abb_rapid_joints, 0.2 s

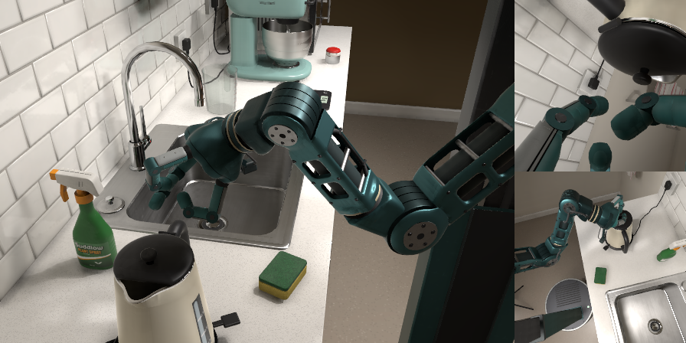R joints 68 38 104 -38 -93 -91, 246 -584 298, 32 -70 -64, 92 39 4, 10, tips 0 0 153, 17 10 113, -17 10 113. Torso joints 784. Camera 784 -333 709, -83 -16 -53, -19 98 0
MoveAbsJ [68.2,38.3,104.3,-38.0,-92.8,-90.9], vmax, fine, tool0;
g_MoveTo 9.8;
Set_thumb [0.0,0.3,152.5];
Set_index [17.0,9.8,112.8];
Set_middle [-17.0,9.8,112.8];
Set_torso [784.1];

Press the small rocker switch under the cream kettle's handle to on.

MoveAbsJ [64.4,38.0,100.7,-40.7,-91.2,-86.5], vmax, fine, tool0;
g_MoveTo 9.7;
Set_thumb [0.0,-0.1,152.5];
Set_index [16.8,9.5,113.3];
Set_middle [-16.8,9.5,113.3];
